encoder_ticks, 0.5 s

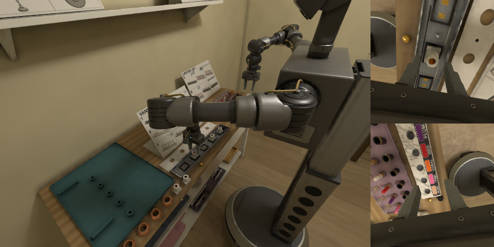R joints 117 68 -122 131 -78 3 63, 373 -421 181, 0 0 -100, -100 4 0, 45. L joints 90 31 -113 115 -69 -10 -103, 442 219 64, 0 0 -100, 100 -9 0, 44. Torso joints 765. Base. Camera 65 755 722, 50 -63 -59, -81 -58 -7
3376,2819,664,3533,1156,2082,2760,45,3070,2404,760,3354,1265,1940,871,44,765,0,0,2048

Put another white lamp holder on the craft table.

3379,2820,665,3534,1154,2085,2760,45,3057,2392,732,3332,1296,1923,857,38,763,0,0,2048
